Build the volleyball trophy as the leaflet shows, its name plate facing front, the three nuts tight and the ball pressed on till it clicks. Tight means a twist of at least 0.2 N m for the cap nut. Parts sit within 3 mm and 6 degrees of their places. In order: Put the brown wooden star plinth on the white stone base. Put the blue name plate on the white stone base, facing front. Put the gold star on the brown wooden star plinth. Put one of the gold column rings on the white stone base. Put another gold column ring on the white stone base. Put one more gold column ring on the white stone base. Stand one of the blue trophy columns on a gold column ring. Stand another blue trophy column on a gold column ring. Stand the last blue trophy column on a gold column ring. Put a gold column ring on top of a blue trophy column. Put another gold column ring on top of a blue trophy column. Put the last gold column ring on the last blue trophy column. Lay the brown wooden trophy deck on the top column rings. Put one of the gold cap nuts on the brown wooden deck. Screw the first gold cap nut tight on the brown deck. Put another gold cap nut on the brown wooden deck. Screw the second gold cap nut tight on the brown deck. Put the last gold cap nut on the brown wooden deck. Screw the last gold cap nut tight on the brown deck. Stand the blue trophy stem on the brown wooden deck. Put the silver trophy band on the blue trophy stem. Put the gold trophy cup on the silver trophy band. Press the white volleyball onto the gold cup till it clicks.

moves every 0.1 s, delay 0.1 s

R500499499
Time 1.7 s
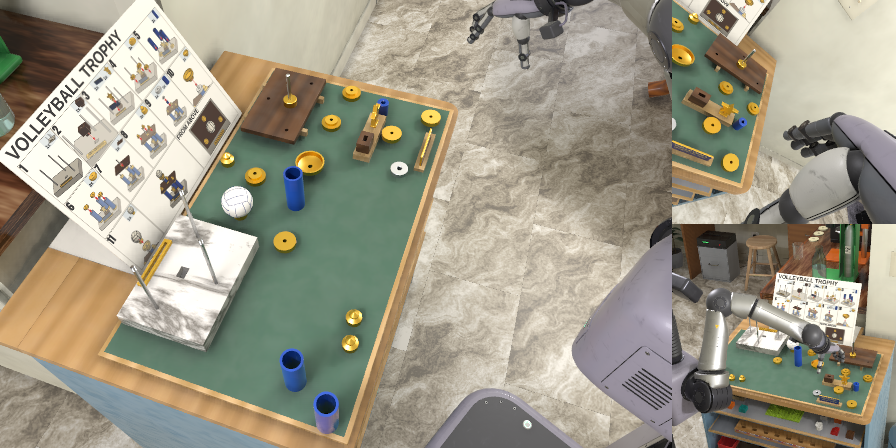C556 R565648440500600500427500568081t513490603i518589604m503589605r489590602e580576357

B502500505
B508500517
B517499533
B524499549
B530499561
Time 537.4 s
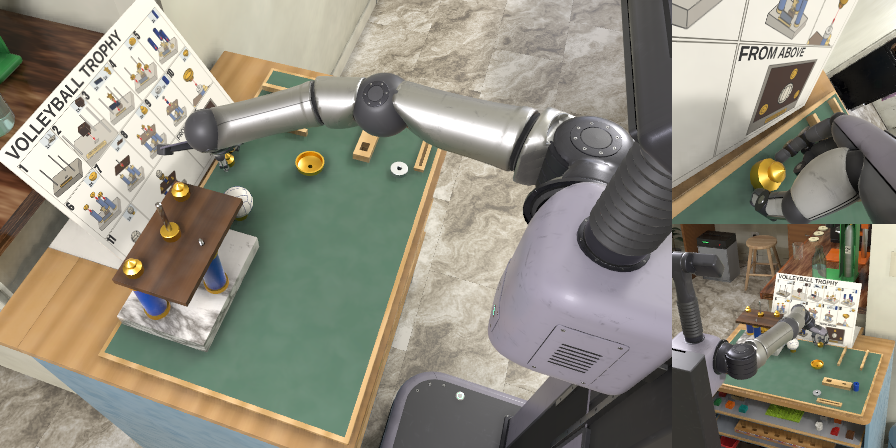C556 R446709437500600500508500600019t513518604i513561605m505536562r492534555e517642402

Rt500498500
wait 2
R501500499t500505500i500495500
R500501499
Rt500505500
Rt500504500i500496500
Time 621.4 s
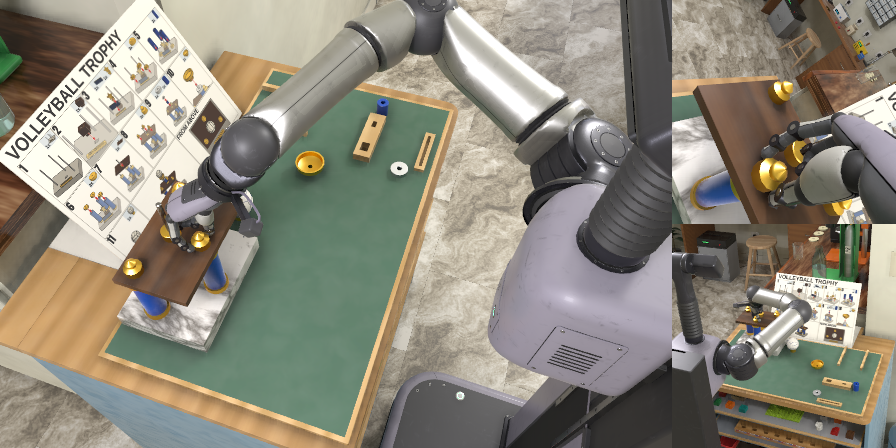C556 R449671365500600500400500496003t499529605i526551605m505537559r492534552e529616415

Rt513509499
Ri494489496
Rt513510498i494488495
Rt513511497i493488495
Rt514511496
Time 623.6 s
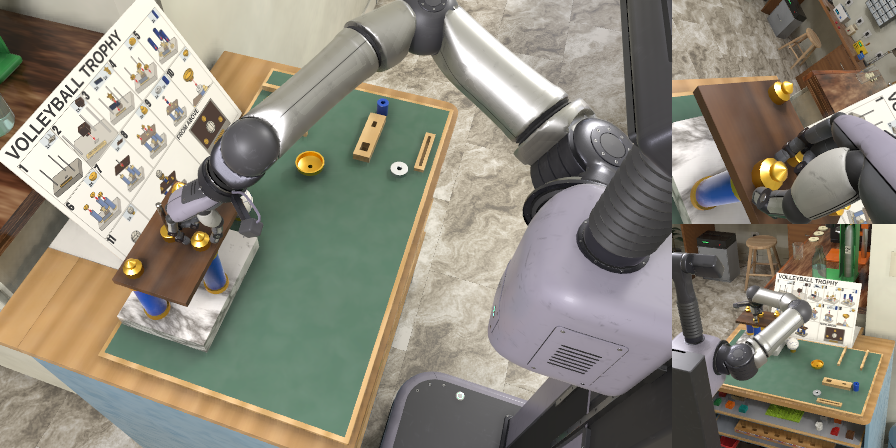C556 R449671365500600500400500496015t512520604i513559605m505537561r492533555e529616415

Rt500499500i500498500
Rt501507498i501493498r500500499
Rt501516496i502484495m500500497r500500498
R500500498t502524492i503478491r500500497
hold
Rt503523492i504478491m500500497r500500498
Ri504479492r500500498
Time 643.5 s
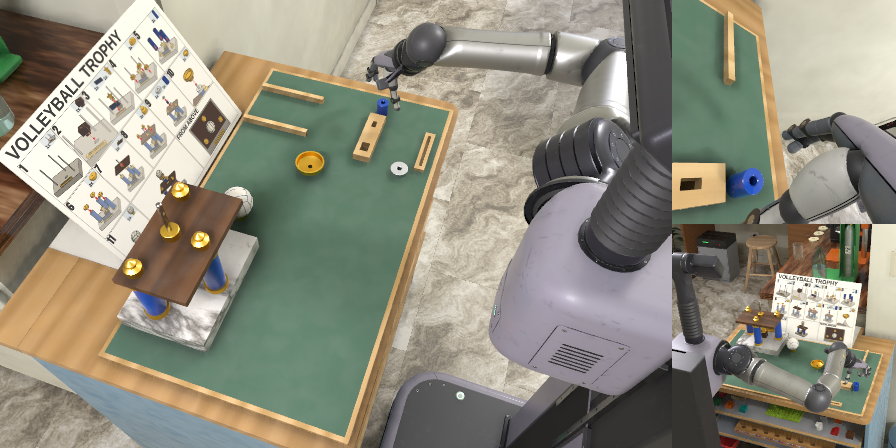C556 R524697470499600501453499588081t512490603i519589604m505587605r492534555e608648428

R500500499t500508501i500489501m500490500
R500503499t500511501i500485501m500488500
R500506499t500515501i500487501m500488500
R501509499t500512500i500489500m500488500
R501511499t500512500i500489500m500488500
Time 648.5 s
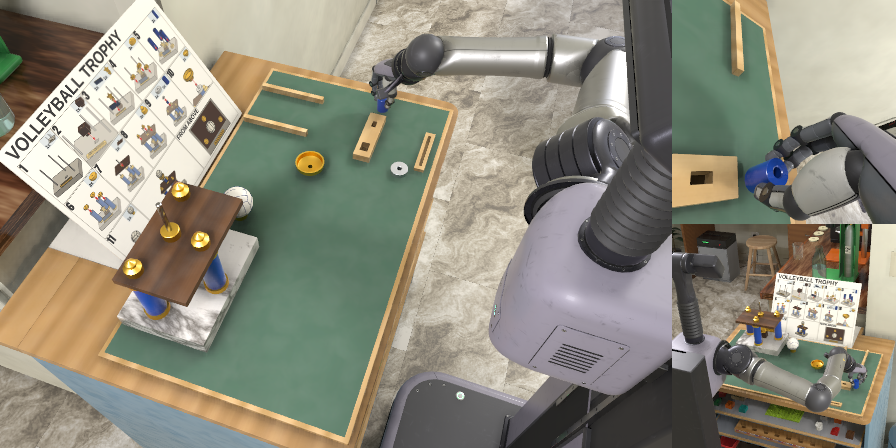C556 R524700470499600501453499588015t513523604i521552605m505550605r491536547e608648428

R495463492500497499500
R490461486500496499500
R482465477500493499500
R475470471500490500500
R470474466500488500500
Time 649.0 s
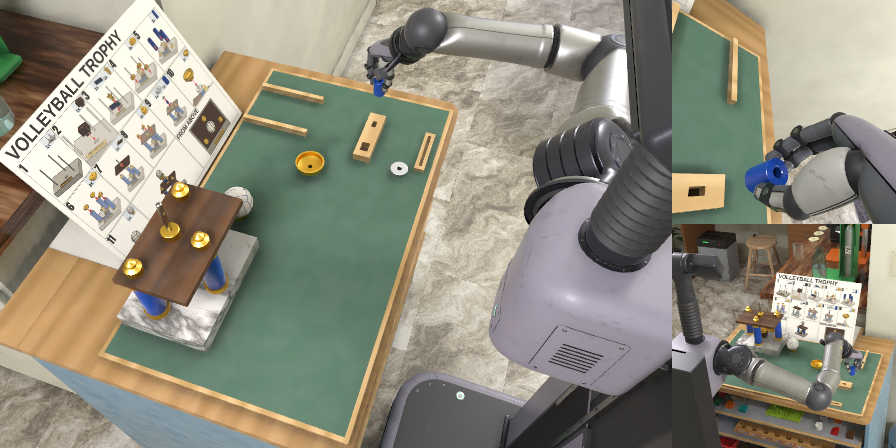C556 R520686465500600501447499585015t513523604i521552605m505550605r491536547e607647429

R469476464500488500500
R469475462500488500500
R468475461500488500500
R468474461500488500500
R468474461499488500500
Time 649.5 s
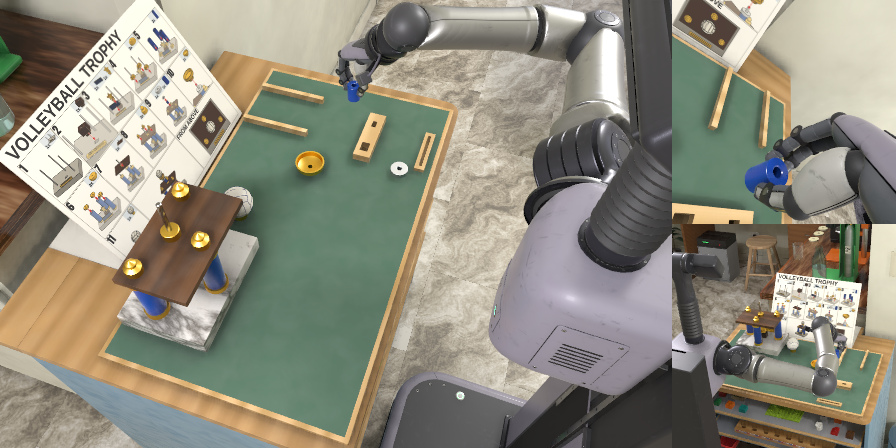C556 R505675448500600501431499573015t513523604i521552605m505550605r491536547e596637434

R468473462499488500500
R468472463500487500500
R468473463500487500500
R469474463500488500500
R469475462500488500500
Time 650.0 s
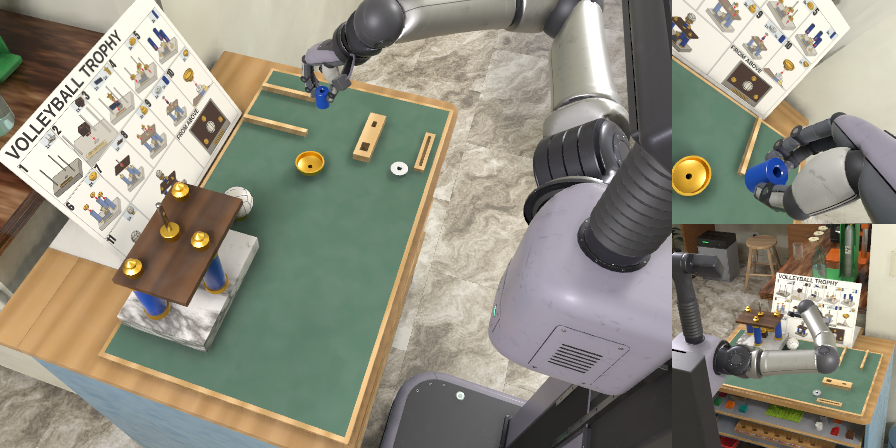C556 R491663432500600501419500559015t513523604i521552605m505550605r491536547e583624436

R470475461500488500500e469476496
R470475461500488500500
R470476462499487500500
R469475462500487501500t503515495i498491497m500495498
R469476461500487501500
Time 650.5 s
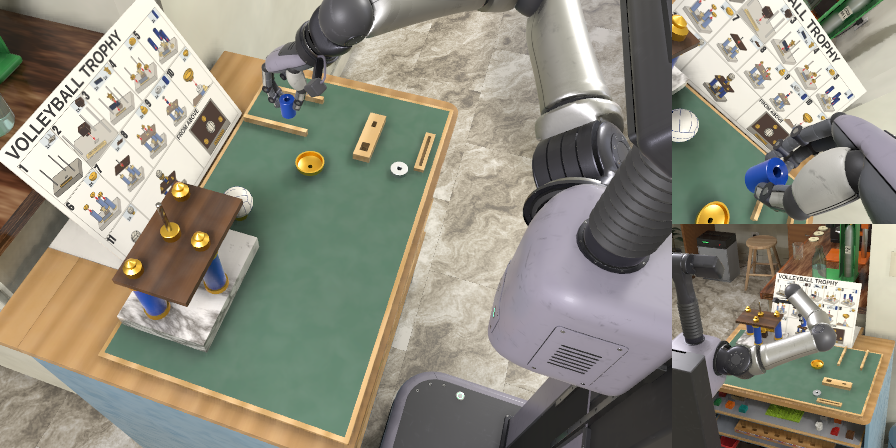C556 R477653415500600500409500542015t513523604i521552605m505550605r491536547e569613433

R468478460500486501500
R467482460500484500500
R466487460500482500500e465489485
R466491460500481500500
R465493459499480500500
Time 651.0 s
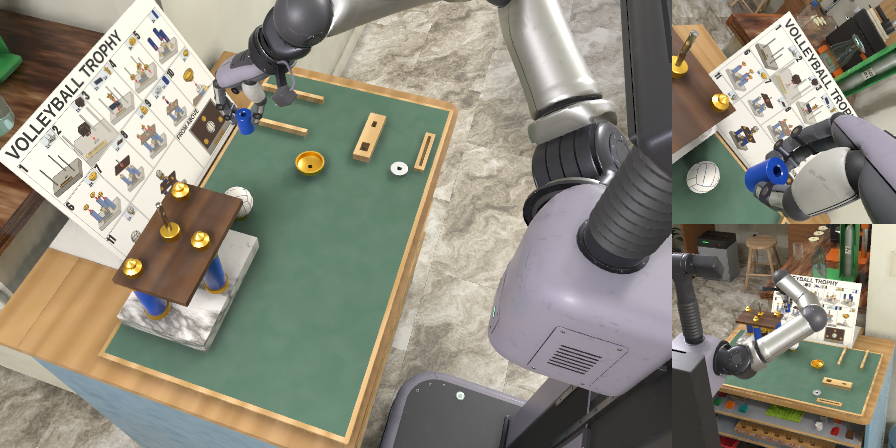C556 R463645398500600501402500519015t513524604i520552606m505550605r491536547e554606426

R465493459500480500500
R466494458500479501500
R467495458500480501500e464503479
R468495460499481501500
R469496463499482500500
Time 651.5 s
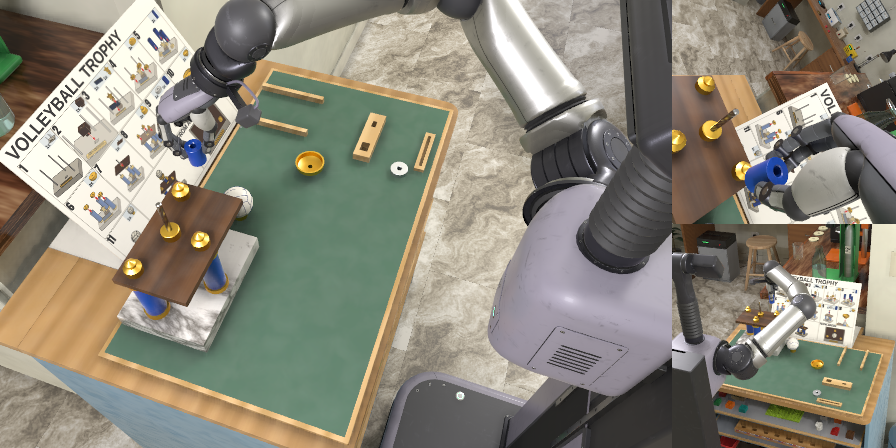C556 R449643383500600500400500491015t513524604i520552606m505550605r491536547e541604419

R472497467500485500500
R477500471500489501500
R484505477500494501500
R491509485
R496511492
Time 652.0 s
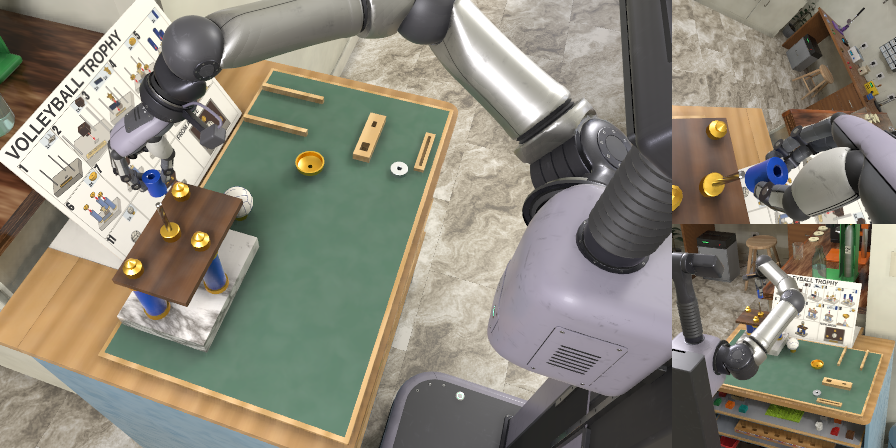C556 R438644369500600500404500473015t513524604i521552606m505550605r491536547e527607408

R499509497
hold
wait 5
R501499499
hold
hold
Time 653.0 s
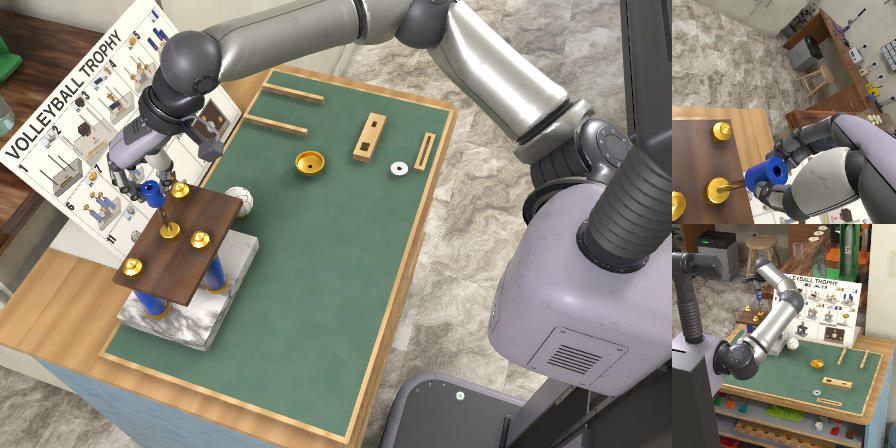C556 R438647369500600500404500473015t513524604i521552606m505550605r491536547e527608408

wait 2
R501500499
R501502499
R501503499e499505502
R501504499
R501504498
R501504498
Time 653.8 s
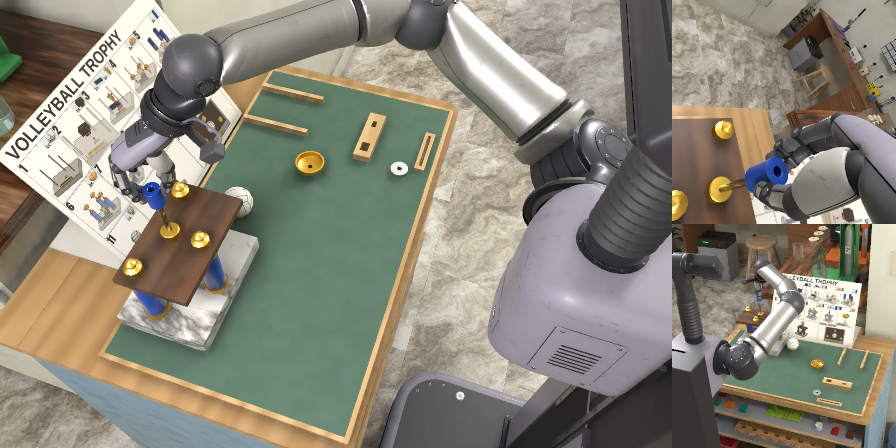C556 R438648369500600500404500473015t513524604i521552606m505550605r491536547e527609409

R501503498t501515496i498490497m500496499
R500503498
R500503499
R500504499i498490497m500494498
R501504499
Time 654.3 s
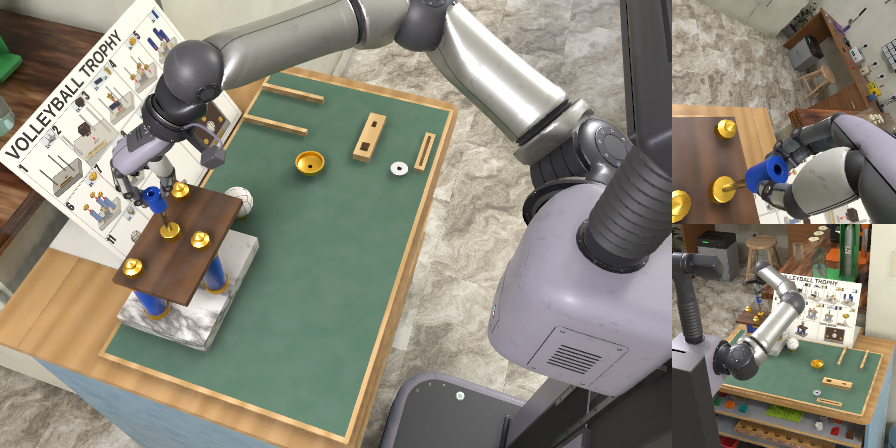C556 R438650369500600500404500473012t512526604i520551606m505550606r491536547e527609409

R501505499
R501506499
R501507499
R501507498
R501506498t504512496i498490496
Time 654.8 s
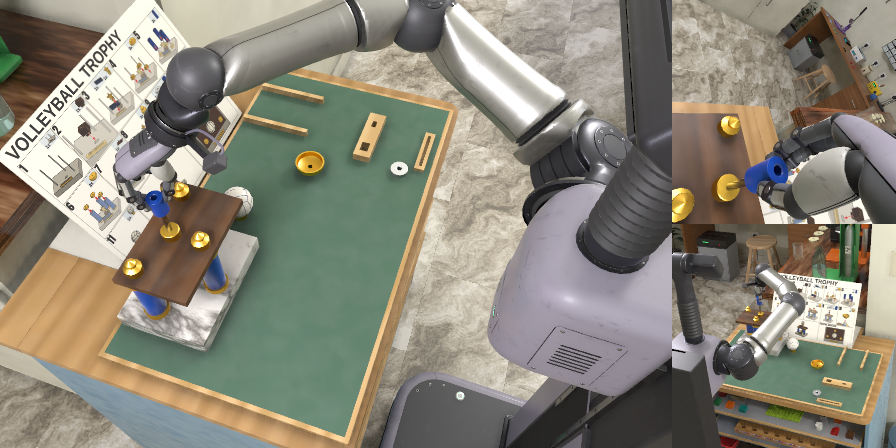C556 R438653369500600500404500473012t512526604i520551606m505550606r491536547e527610409

R500506498
R500507498
R501507498
R501507498
R501506498
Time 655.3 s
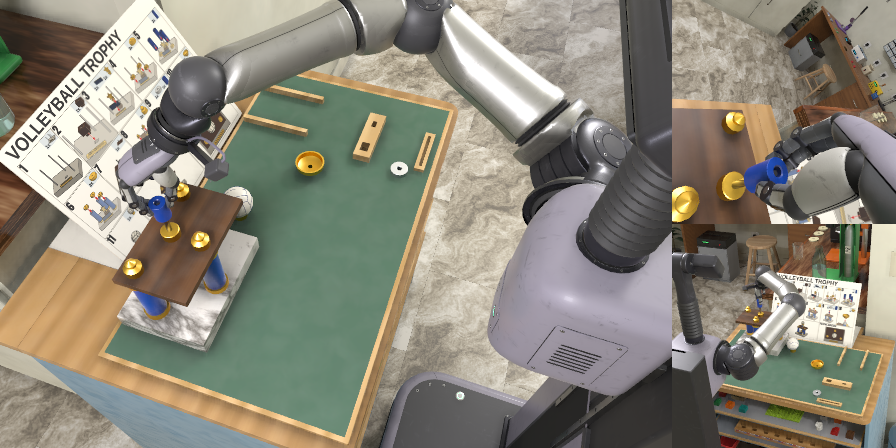C556 R437656369500600500404500474012t513525604i520550605m505549605r491536547e526611410

R501506498
R501506498
R501506498
R501506498
R501506498
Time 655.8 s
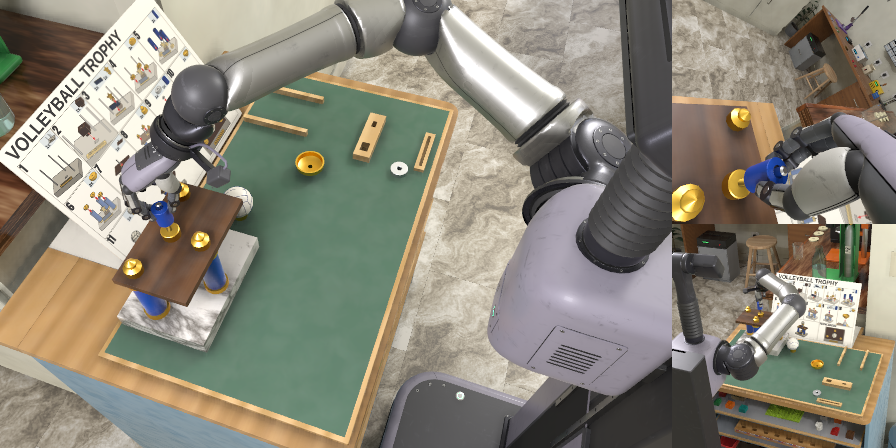C556 R437659369500600500404500473012t513525604i520550605m505549605r491536547e526612410

R501507498
R501507498
R501507498
R501506498
R501506498
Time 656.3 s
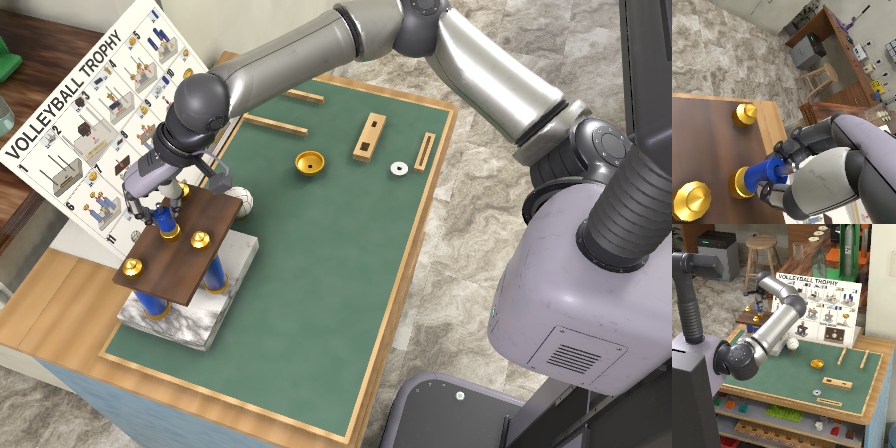C556 R437662369500600500404500473012t513525604i520550605m505549605r491536547e526613410

R501506498
R501506498
R501505498e499505502
R501504498
R501499498t502514496i498492497
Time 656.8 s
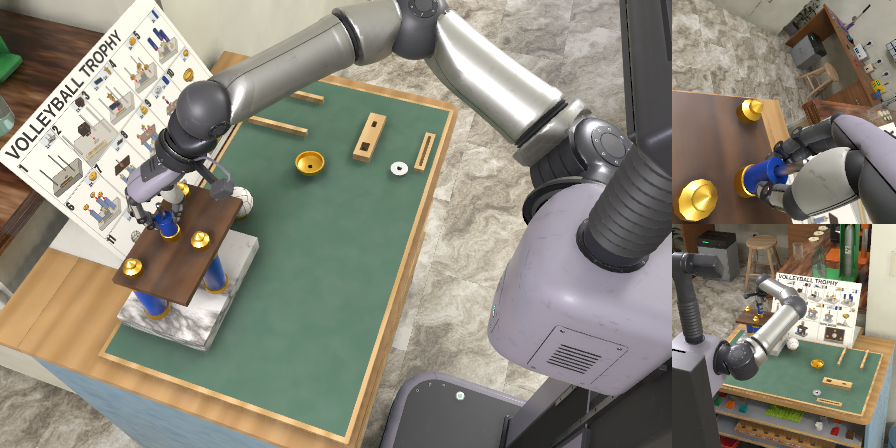C556 R437664369500600500404499474012t513525604i520550605m505549605r491536547e526614411

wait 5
Rt502512497i499493498
R501499499t501506499i500497499m500498499
Rt500499500i500501500m500501500
Rt500498500i500502500m500502500
Rt500497500i499503500m500503500
Rt500496500i500504500m500504500
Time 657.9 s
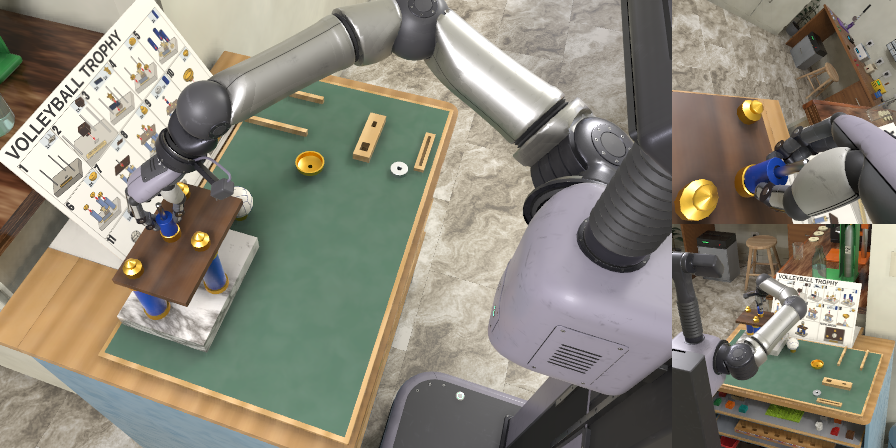C556 R438664369500600500404500473015t512523604i519552605m505550606r491536547e526614411

Rt500491500i500510500m500512500r500499503
Rt500488500i501514500m500516500r500499504
Rt500491500r500499504
Rr500499505
Rr500499504
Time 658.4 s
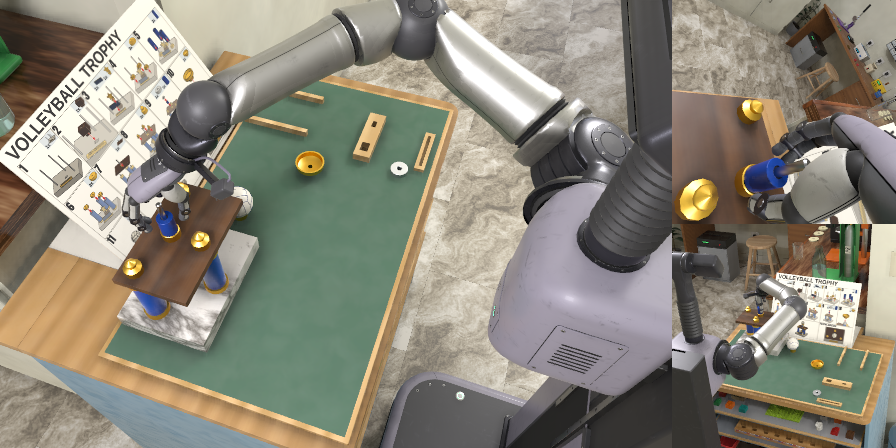C556 R438664369500600500404500473043t512511604i520567605m505567606r491535551e526614411

Ri500501500r500499504
hold
hold
R501496499
R501491499
R500484499
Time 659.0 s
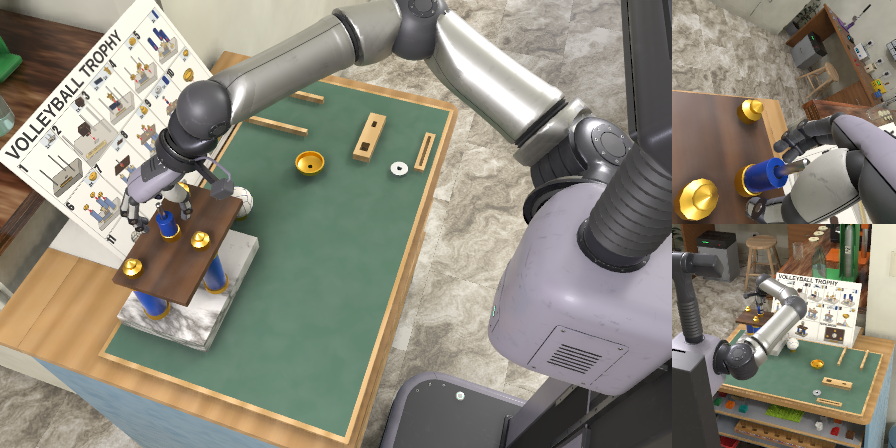C556 R438664369500600500404500473046t512510604i520568605m505568606r491534556e526614411

R500479499
R502472499
R505468501500501500500
R516471508500503500500
R527479516500506500500
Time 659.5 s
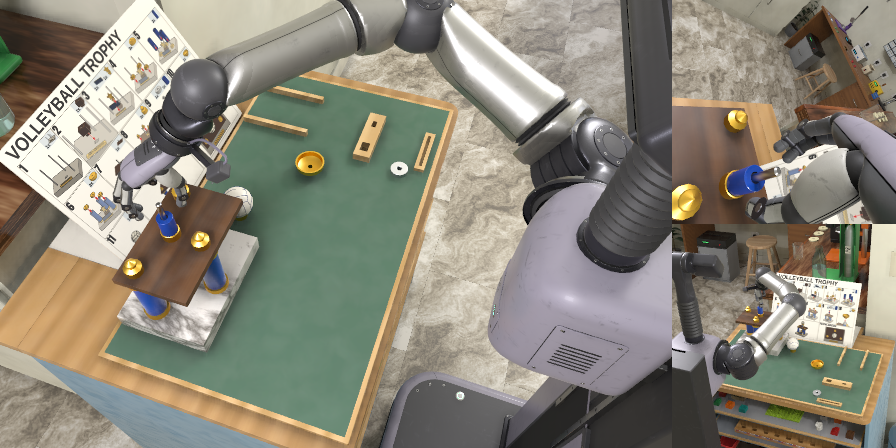C556 R438653370500600500403500474046t512510604i520568605m505568606r491534556e528609411

R536490523500508500500
R541498525500510500500
R542503526500510500500e538498527
R542505526501510499500
R542507526501509499500
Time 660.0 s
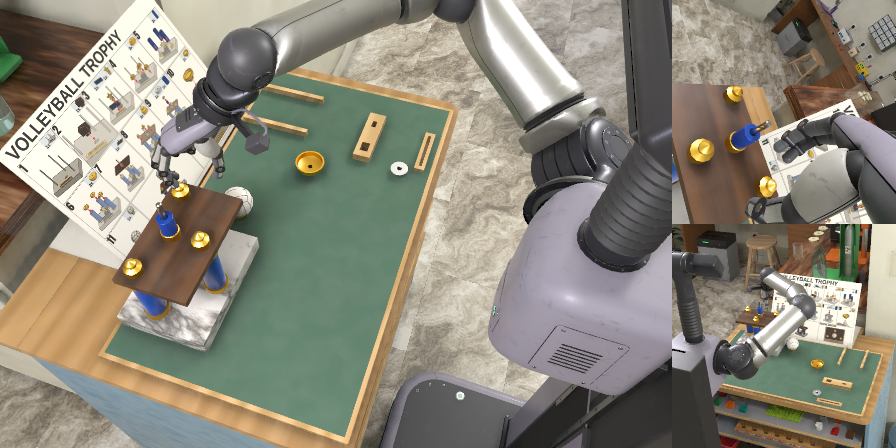C556 R454651380499600500401499487046t512510604i520568605m505568606r491534556e544606422

R542510526500510499500
R540516525500509500500
R537521524500509500500e536517519
R535525524500509499500
R535527523500510499500
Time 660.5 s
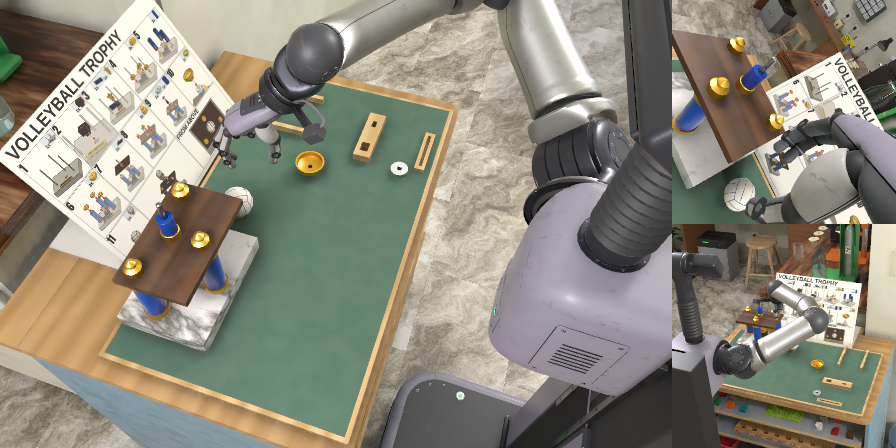C556 R470656390499600500400499500046t512510604i520568605m505568606r491534556e558609429

R535527524500509499500
R535526524500509500500
R536525524500509500500
R537525523501509500500
R537526522501509499500
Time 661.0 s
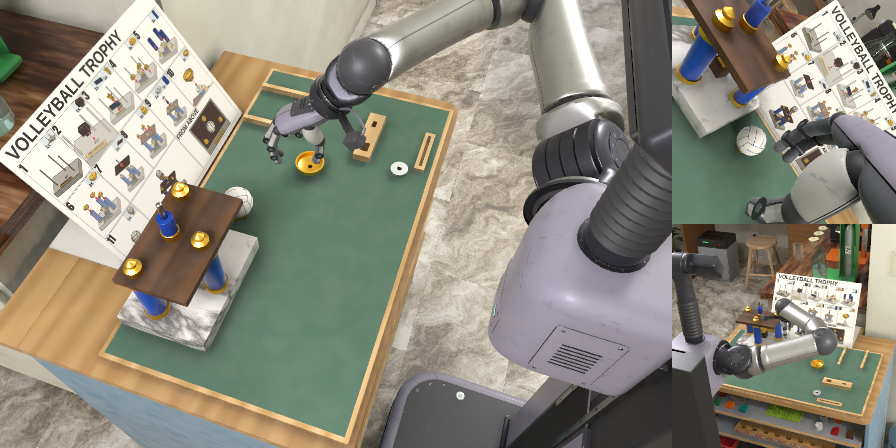C556 R487669402499600500401499515046t512510604i520568605m505568606r491534556e579622436

R537528521500509499500
R537528522500509499500
R537527522500509500500
R536526522501509500500
R535525522501510500500
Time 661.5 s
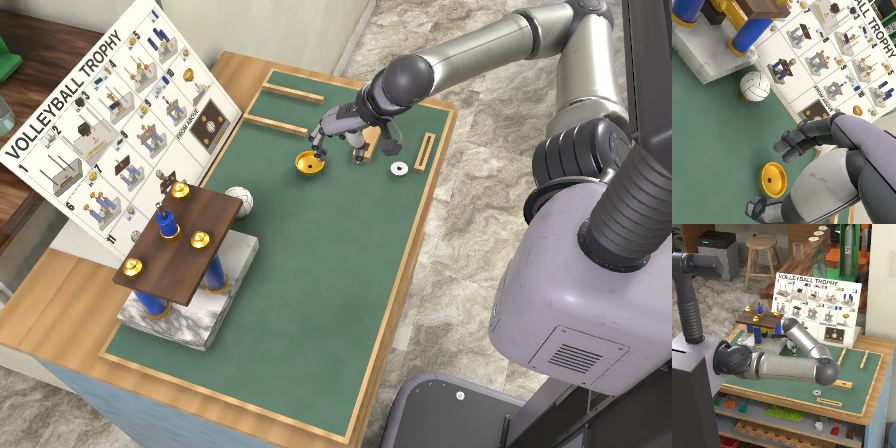C556 R502680411499600500404499527046t512510604i520568605m505568606r491534556e594636435

R534526522500510499500
R534527523500509499500
R534528523500509499500e540523472
R534528523500508500500
R530526520501507500500
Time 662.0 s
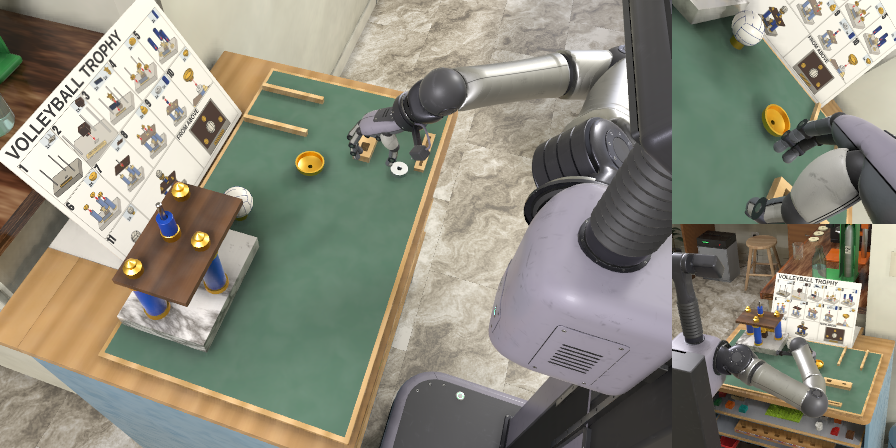C556 R517692422500600500409500540046t512510604i520568605m505568606r491534556e613651425

R526524516
R519521512
R514518510500501499500
R510513507
R506508505
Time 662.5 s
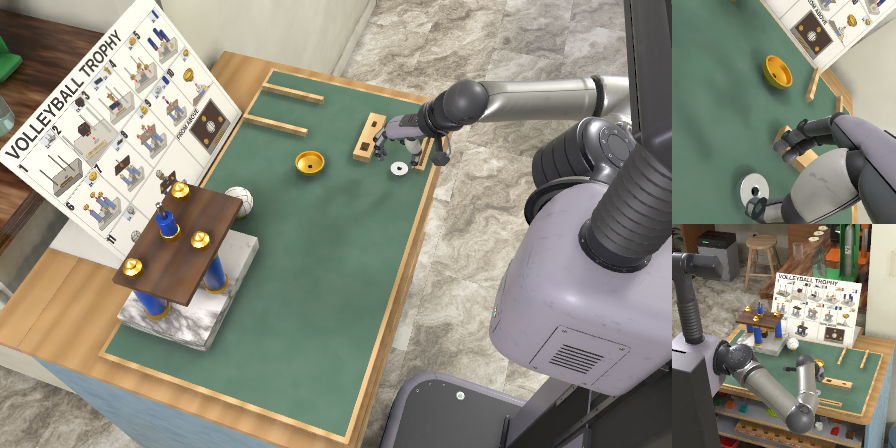C556 R529703429500600500411500546046t512510604i520568605m505568606r491534556e625655414

R503504502
hold
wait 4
R499500499
R498500499
hold
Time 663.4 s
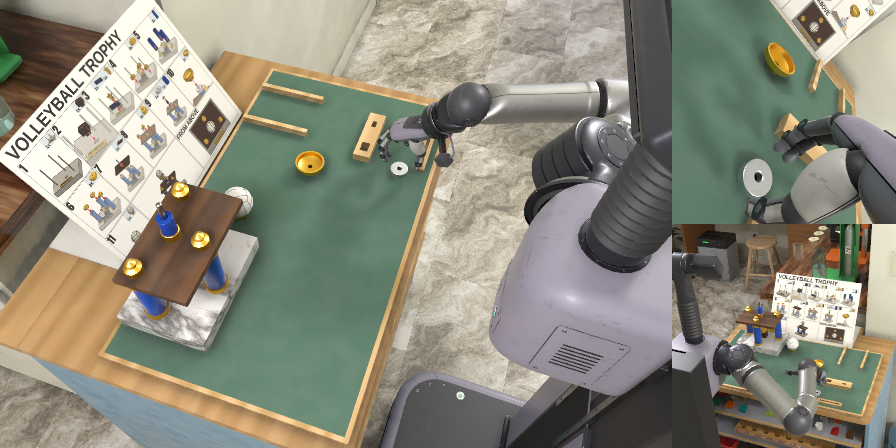C556 R530704430500600500411500546046t512510604i520568605m505568606r491534556e625655413

hold
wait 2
R499501500
R499503500
R499505500
R499506499
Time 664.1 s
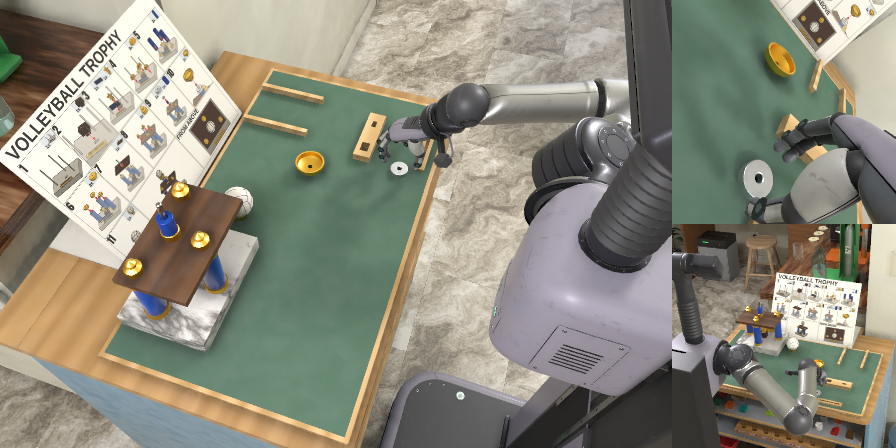C556 R530705430500600500411500546046t512510604i520568605m505568606r491534556e625655414

R499507499
R499507499
R499507499
R499506500
R499505500
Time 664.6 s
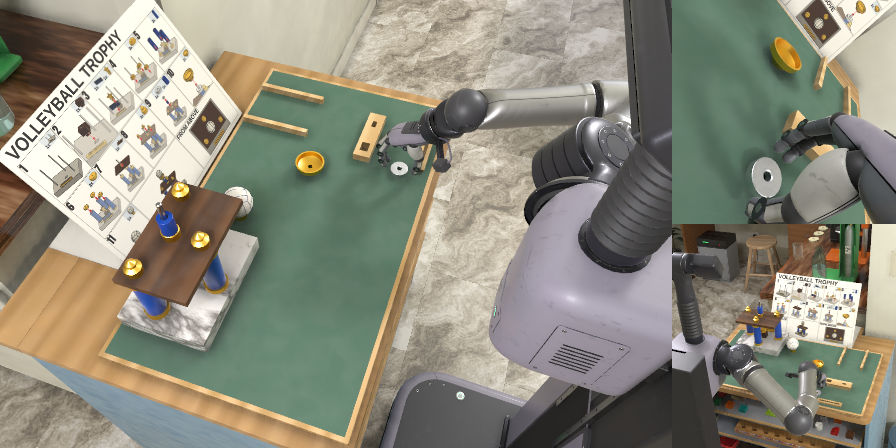C556 R530708430500600500411500546046t512510604i520568605m505568606r491534556e625655414

R499504500
hold
hold
hold
Rt500506500i500495500m500495500
R500499499
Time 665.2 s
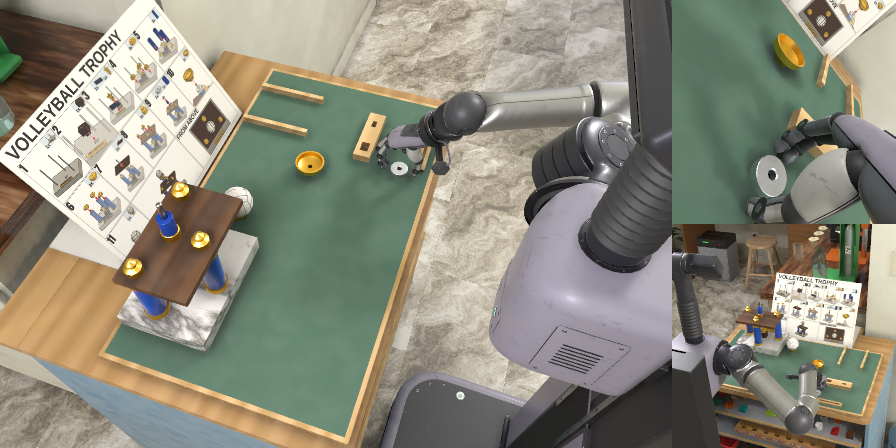C556 R530710430500600500411500546045t512510604i520568605m505568605r491534556e624655414

Ri500495500m500495500
Rt500504500i500495500m500495500
Rt500504500i500495500m500495500
Rt500504500i500495500m500495500
Rt500504500i500495500m500495500
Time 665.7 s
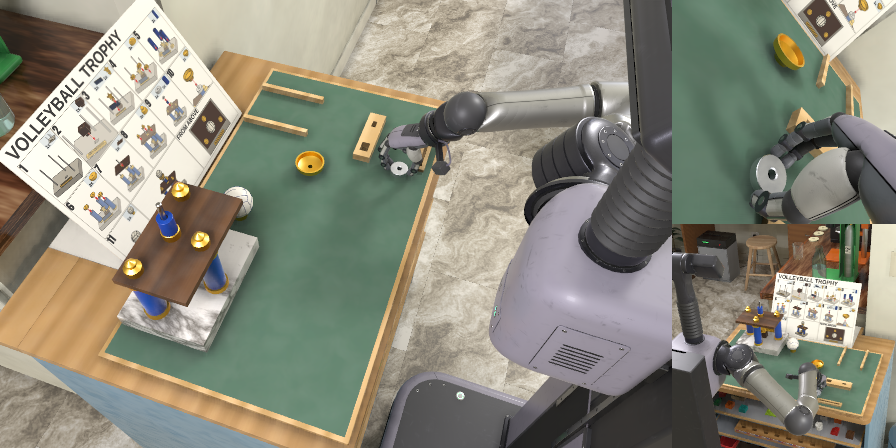C556 R530709430500600500411500546031t512517604i520561605m505560606r491534556e625655414

Rt501500500i500499500m500499500
Rt501505499i500498499m500498499r500500499
Rt501511498i499496499m500496498r500500498
Rt501515496i499493498m500494497r500500497
Rm500494498
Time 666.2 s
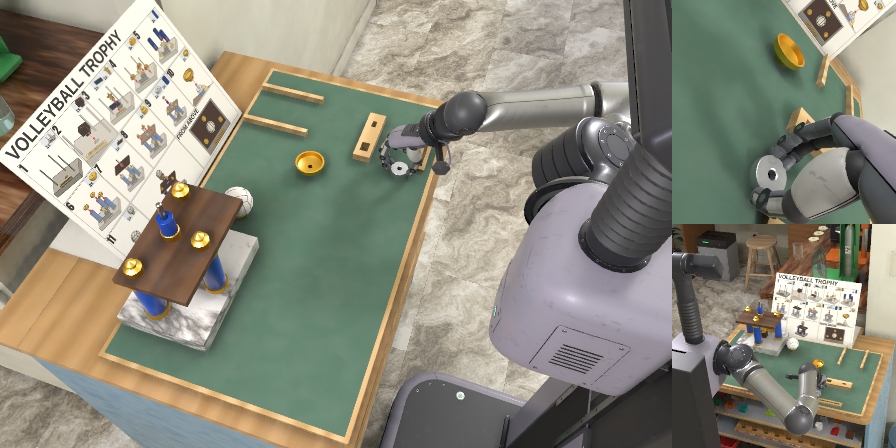C556 R530710430500600500411500546027t513519604i520559605m505558605r491534554e625655414

Rt500514497i499492499m500493498r500500498
Rr500500498
Rm500492498r500500498
Ri499493498r500500498
hold
Rr500501498
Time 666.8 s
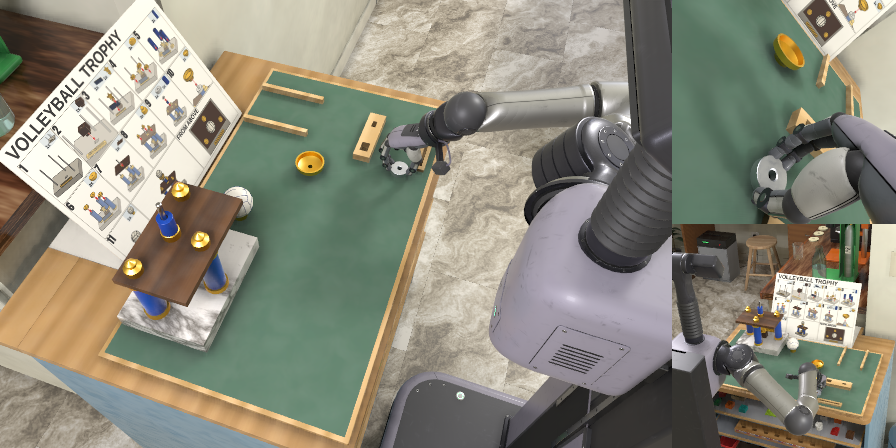C556 R530709430500600500411500546026t512519604i520558606m505558605r492534551e625655414

hold
hold
Rr500501498
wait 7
R499496499
R498492499
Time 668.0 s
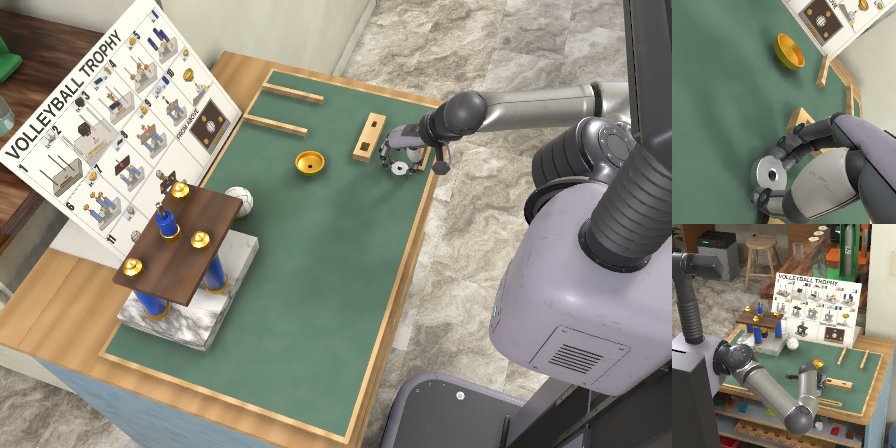C556 R530709430500600500411500546026t512519604i520558605m505557605r491535547e625655414

R498487498
R497482498
R493476496500499500500
R488472493500498500500
R479471489500496500500
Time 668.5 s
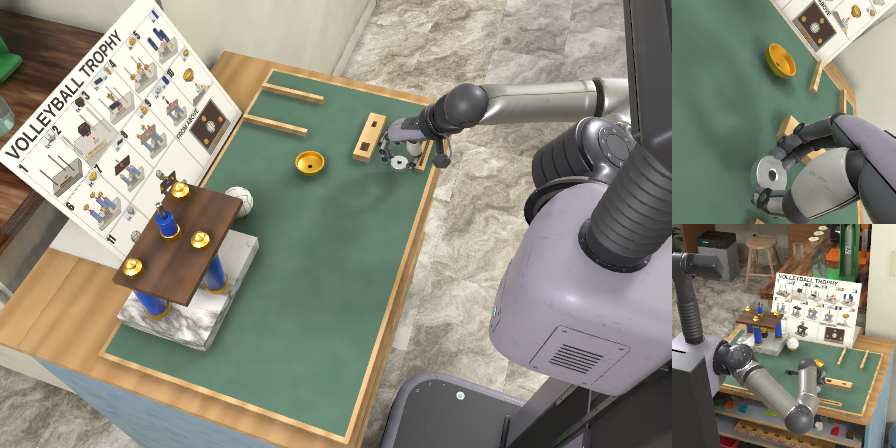C556 R528702430500600500411500546026t512519604i520558605m505557605r491535547e624654415

R471471485500495500500
R465471482500493500500
R463471480500493500500
R462470478500492500500
R462470476500492500500
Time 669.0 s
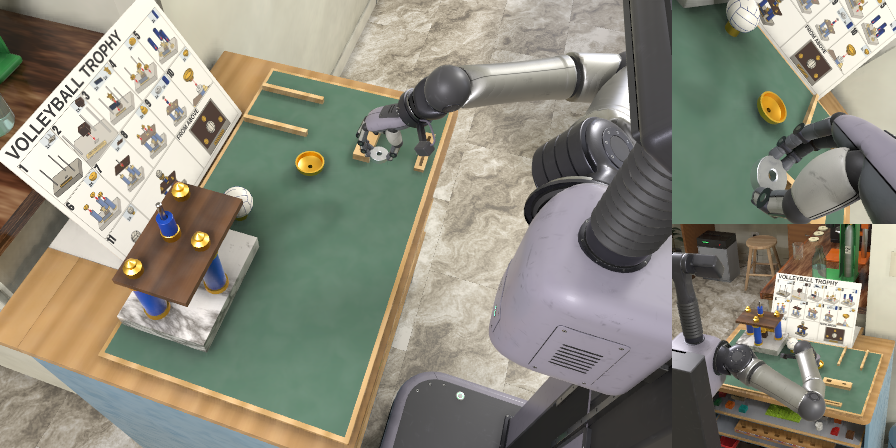C556 R515690423500600500408500538026t512519604i520557605m505557605r491535547e609647428

R463470475500491500500
R463471475500491500500
R464471475500491500500
R464472475500490500500
R464472474500490501500
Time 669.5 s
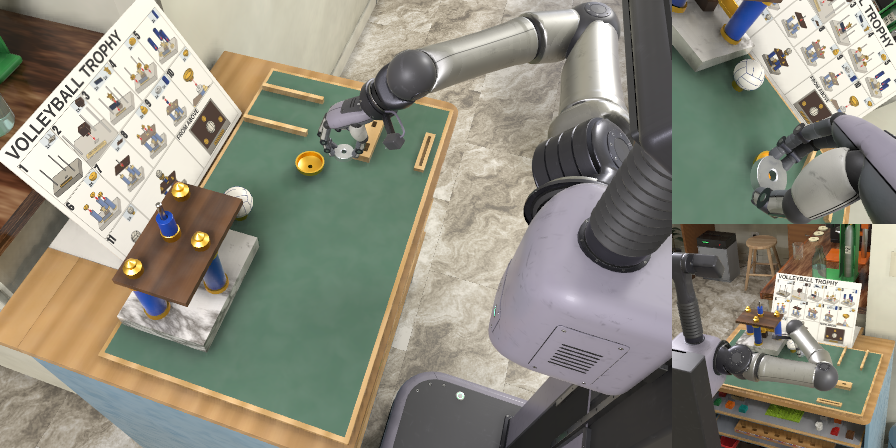C556 R501678414500600500404500527026t512519604i520557605m505557605r491535547e593635435

R465472474500490501500
R465472474500490501500
R465472475500490500500
R465473475500490500500
R465473475500491500500
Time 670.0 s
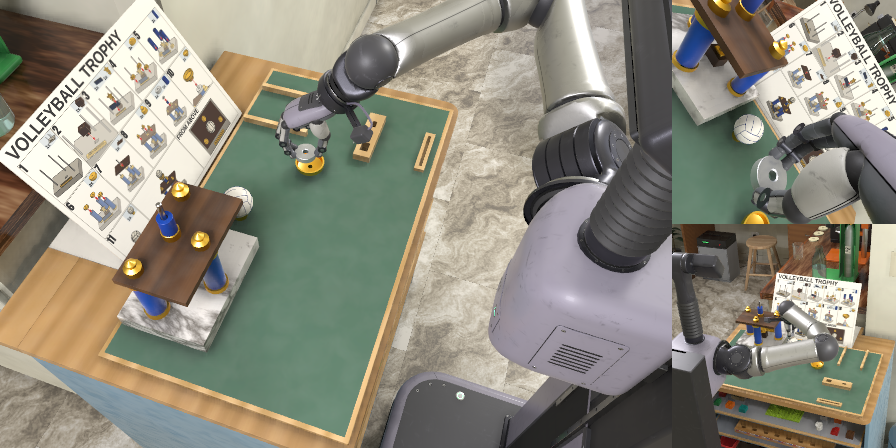C556 R485666403500600501401500512026t512519604i520557605m505557605r491535547e575620435

R465474475500491500500
R465473474500490501500
R464474474499490501500
R463475473499490501500e464486482
R462479472500491500500
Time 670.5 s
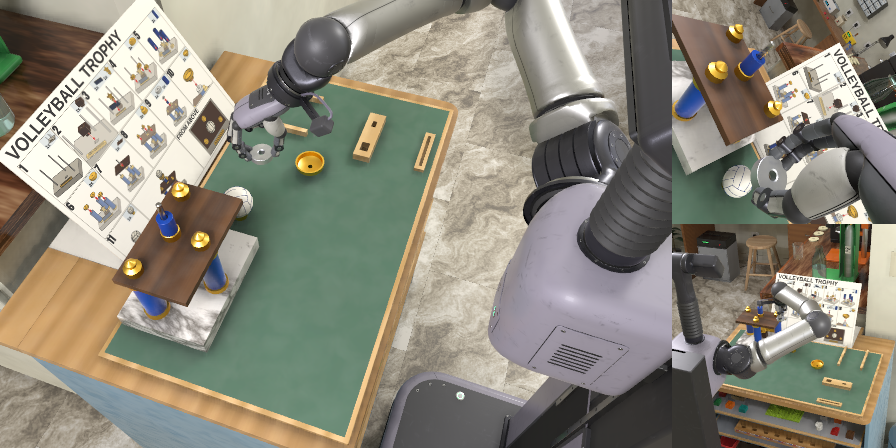C556 R468654391500600500400500495026t512519604i520557605m505557605r491535547e556608428

R462485470500491500500
R462489470500491500500
R462492470500491501500e461499476
R462494470500492501500
R463495471500492501500
